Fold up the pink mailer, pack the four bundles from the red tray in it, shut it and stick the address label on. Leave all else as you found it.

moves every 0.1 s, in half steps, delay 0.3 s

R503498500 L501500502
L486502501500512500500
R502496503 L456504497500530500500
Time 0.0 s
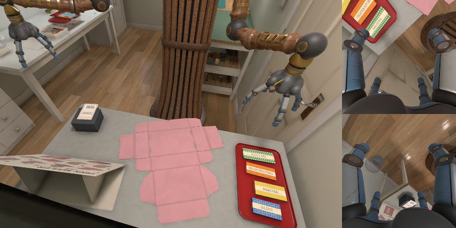C548 R317627472500600501599500484195t500390679i609500679m500609679r391500679e407570522 L623631384500600500401500517196t500610679i610500679m500390679r390500679e596587481

L438506496500540500500
L434506494500542500500
L434506491500542500500
R503498500 L434508491498544501500
L435508493500544503500
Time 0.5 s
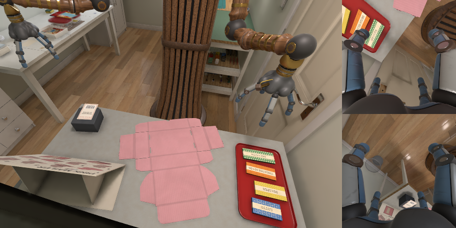C548 R317627472500600501599500484195t500390679i609500679m500609679r391500679e407570522 L611632383501600500409501543196t500610679i610500679m500390679r390500679e594588482

L434508494501542502500
L431506493500542500500
L434506494498542501500
L435506495500542503500
L436508494501542502500
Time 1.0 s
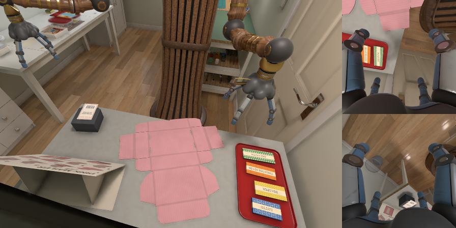C548 R317627472500600501599500484195t500390679i609500679m500609679r391500679e407570522 L592634380501600500434500575196t500610679i610500679m500390679r390500679e591587482

L434508491500544500500
L434506491498544501500
L433504492498542501500
L433506492498542501500
L434506494500542503500
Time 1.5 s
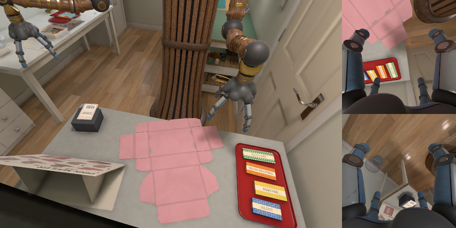C548 R317627472500600501599500484195t500390679i609500679m500609679r391500679e407570522 L573636378501600500471500596196t500610679i610500679m500390679r390500679e589587479

L432508495501542502500
L433508497500542500500
L433508497498542501500
L434504494500542503500
L433504492500544503500
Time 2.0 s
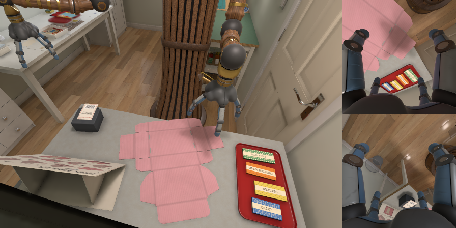C548 R317627472500600501599500484195t500390679i609500679m500609679r391500679e407570522 L554639375501600500511500599196t500610679i610500679m500390679r390500679e585585473

L434504494498544501500
L433504497498542501500
L452502498498530501500
L481500501
L500498503501502502500
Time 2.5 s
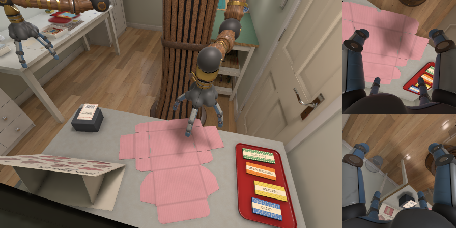C548 R317627472500600501599500484195t500390679i609500679m500609679r391500679e407570522 L535641373500600500551500586196t500610679i610500679m500390679r390500679e581582466

hold
hold
hold
R503498498
R507498493498500501500
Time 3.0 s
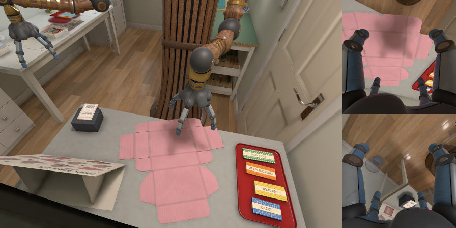C548 R317627472500600501599500484195t500390679i609500679m500609679r391500679e407570522 L532641373500600500555500583196t500610679i610500679m500390679r390500679e581582465

R509498486498502501500
R510498480498504501500
R511498475496504501500
R517500468496502501500
R519502462496504501500
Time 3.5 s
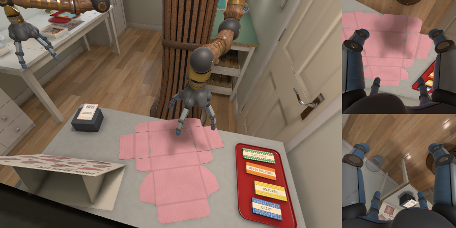C548 R318628469499600500598501483195t500390679i609500679m500609679r391500679e408571521 L532641373500600500555500583196t500610679i610500679m500390679r390500679e581582465

R523502456496506501500e510504476
R526502454494506502500e513506473
R530502449493506500500e516506474
R532502445493506500500
R535502440493508500500
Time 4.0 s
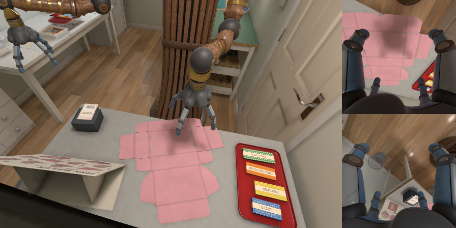C548 R323629457499600496598500478195t500390679i609500679m500609679r391500679e411572516 L532641373500600500555500583196t500610679i610500679m500390679r390500679e581582465

R540502436491508501500
R545504436490508500500e523510471
R548504433492510499500e525510467
R551504431492510499500e525508470
R555504433490510497500e527508476
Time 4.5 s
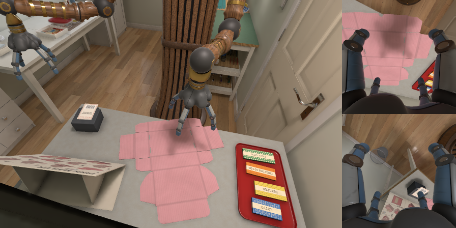C548 R333630440498599489596498471195t500390679i609500679m500609679r391500679e417575510 L532641373500600500555500583196t500610679i610500679m500390679r390500679e581582465

R560504432490512497500e530508476
R563504434490512497500e532510477
R568506434490512497500e534510478
R569506435489512495500e535510480
R574506439491514494500e536510481
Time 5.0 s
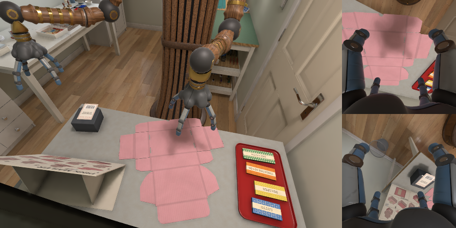C548 R348632421499598481592493461195t500390679i609500679m500609679r391500679e426578503 L532641373500600500555500583196t500610679i610500679m500390679r390500679e581582465

R577506442491514494500e537510483
R578506444490514493500e537510486
R578506448490514493500e536510489
R581506451491514491500e537510490
R583508455491514491500e539508492
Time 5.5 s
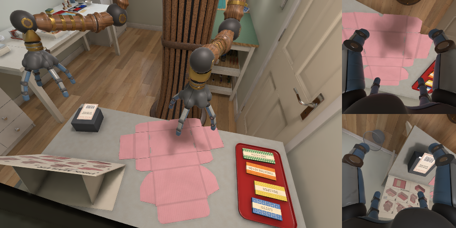C548 R368634403501596473585485450195t500390679i609500679m500609679r391500679e436581499 L532641373500600500555500583196t500610679i610500679m500390679r390500679e581582465

R582508460491514491500e536508496
R581508466494514492500e536508499
R581506469494514492500e534508500
R580506471493514490500e534508503
R580508477495514489500e534508505
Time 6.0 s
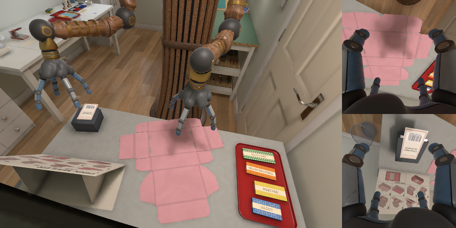C548 R390637391504594466576475440195t500390679i609500679m500609679r391500679e447584499 L532641373500600500555500583196t500610679i610500679m500390679r390500679e581582465

R578508481495514489500e530508508
R574506483496514491500e529506509
R573508489496514491500e528506512
R570506491496512491500e525506514
R565506495497512490500e522506514
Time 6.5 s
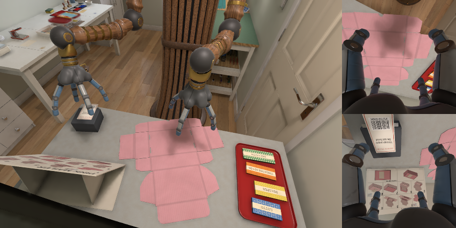C548 R411639384508592461564465431195t500390679i609500679m500609679r391500679e457587501 L532641373500600500555500583196t500610679i610500679m500390679r390500679e581582465

R561506495497512490500e519504513
R559506499497512490500e519504516
R556504502497512492500e517504517
R553504501497512492500e515504517
R548506505499510491500e512502513
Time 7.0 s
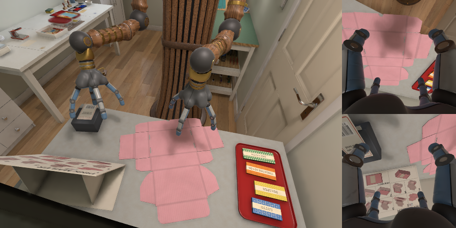C548 R429641382511590458551458425195t500390679i609500679m500609679r391500679e463588507 L532641373500600500555500583196t500610679i610500679m500390679r390500679e581582465

R545502504499510491500
R542502507498510494500
R537504507498510494500
R534502505498508494500
R532502507498506494500
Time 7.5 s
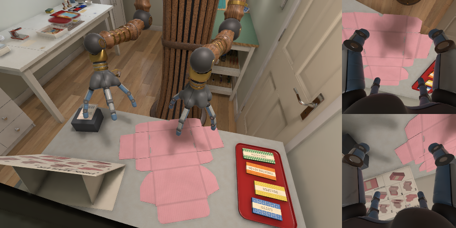C548 R442643382513589455539454420195t500390679i609500679m500609679r391500679e467589512 L532641373500600500555500583196t500610679i610500679m500390679r390500679e581582465

R529500506499506496500
R525500507499506496500
R520500508499506496500
R517500507499506496500
R516500505500504497500
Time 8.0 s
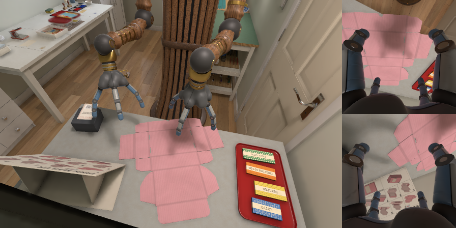C548 R450643383514587453531452418195t500390679i609500679m500609679r391500679e468590517 L532641373500600500555500583196t500610679i610500679m500390679r390500679e581582465

R515498504500502497500
R512498503499502498500
R510498503499502498500
R507498503499502498500
hold
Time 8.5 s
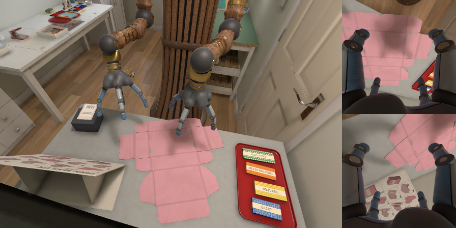C548 R453644384514587453526451417195t500390679i609500679m500609679r391500679e469590519 L532641373500600500555500583196t500610679i610500679m500390679r390500679e581582465

R502500503
hold
hold
hold
hold
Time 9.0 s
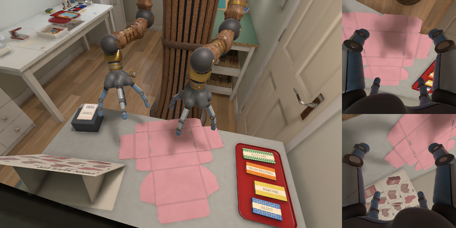C548 R454644384515587452525450417195t500390679i609500679m500609679r391500679e469590520 L532641373500600500555500583196t500610679i610500679m500390679r390500679e581582465

hold
R501496504
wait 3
B503501499
B511505497
B522511495
B532515492
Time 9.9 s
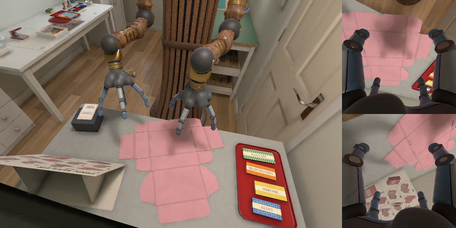C548 R454643385515587452525450417195t500390679i609500679m500609679r391500679e469590520 L532641373500600500555500583196t500610679i610500679m500390679r390500679e581582464

B537517491
B538518491
B534516492
L500494510 B526512493
B515507496
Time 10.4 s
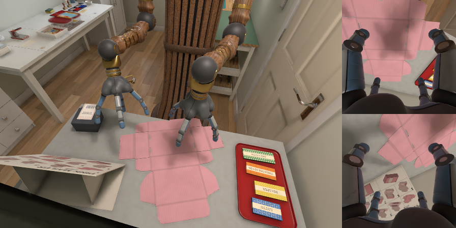C548 R455644368513587452523450416195t500390679i609500679m500609679r391500679e473590503 L533641354500600500558500582196t500610679i610500679m500390679r390500679e583582445

hold
hold
hold
hold
hold
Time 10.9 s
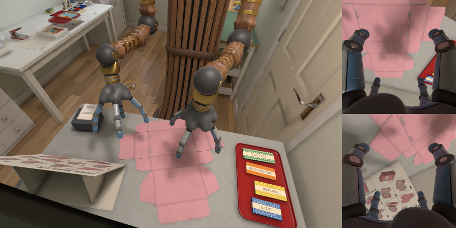C548 R455643363512587452522450416195t500390679i609500679m500609679r391500679e475590497 L533641348500600500559500581196t500610679i610500679m500390679r390500679e585582438

hold
hold
hold
hold
hold
